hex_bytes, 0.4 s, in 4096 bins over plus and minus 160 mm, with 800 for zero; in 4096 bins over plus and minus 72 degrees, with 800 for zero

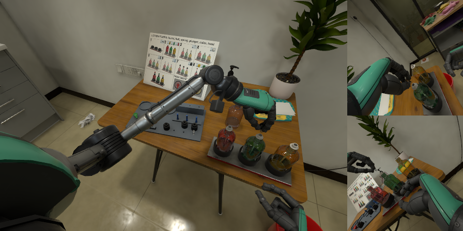R 236 486 159, -51 14 85, 86 0 51, 15, tips 15 32 124, 23 61 125, 6 62 125, -10 40 66, -22 39 60. L 241 363 303, 34 94 -10, -90 35 25, 0, tips 15 -41 124, 24 -56 125, 6 -50 126, -10 -41 61, -21 -40 55. Base. Head 27 39. Camera 1303, -4 71 71, 100 5 0

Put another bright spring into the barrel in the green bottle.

800800800800800800D7F8008008008008008008008008008008008008008008008147E4850806804803FFF800800800800800800800800800800800800800800800800800800800800
